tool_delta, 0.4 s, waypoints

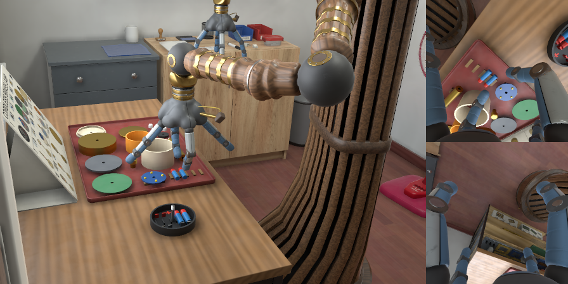R 48 521 2017, 0 100 0, 9 0 -100, 195, tips 0 -110 179, 109 0 179, 0 109 179, -109 0 179. L -62 601 1182, 0 100 -1, 35 0 -94, 57, tips 0 38 178, 145 0 159, 0 -38 179, -145 0 158. Base. Camera 681, 2 42 91, 100 -4 0

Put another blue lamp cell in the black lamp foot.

R500499500500500500500t500500500i500500500m500500500r500500500 L514461520501500499501t500499500i502500499m500501500r499500500 B500500500
